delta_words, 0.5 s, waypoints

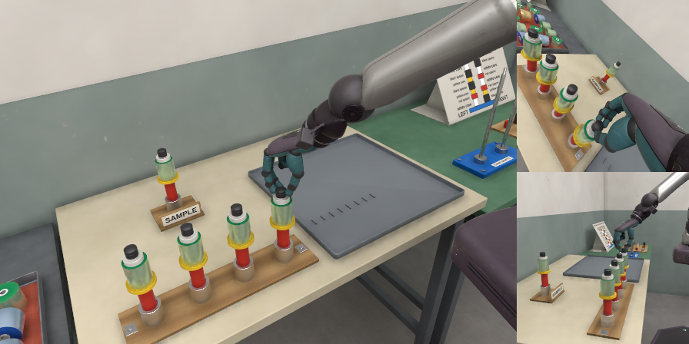R 17 434 623, -7 100 -1, -82 -5 57, 13, tips 15 32 124, 24 63 126, 7 57 125, -10 43 56, -22 42 51. Base. Camera 628, -4 53 84, 100 7 0

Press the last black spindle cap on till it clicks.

R right 1 up 23 away 1 tipaway 0 open 45t500473500i499525499m500529500r500498506l500499503
